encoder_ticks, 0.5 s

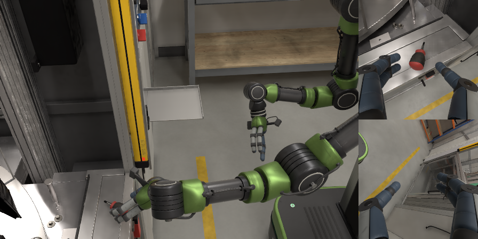R joints 0 -14 115 28 -109 -63, 372 -50 698, 13 89 -44, 39 36 85, 72, tips 0 -45 146, 12 44 146, -12 44 146. L joints 15 49 52 52 -96 31, 830 271 844, 69 -27 -67, -49 -86 -16, 69, tips 0 44 146, 12 -43 147, -12 -43 147. Torso joints 458. Camera 684 908 1645, -1 -78 -63, -100 4 -3
2053,1888,3358,2370,812,1336,72,0,-45,146,12,44,146,-12,44,146,2221,2602,2637,2645,958,2405,69,0,44,146,12,-43,147,-12,-43,147,458

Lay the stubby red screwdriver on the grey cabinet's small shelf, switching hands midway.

2053,1888,3358,2370,812,1336,72,0,-46,146,12,44,147,-12,44,147,2212,2639,2519,2639,1015,2348,47,0,33,145,12,-34,146,-12,-34,146,458
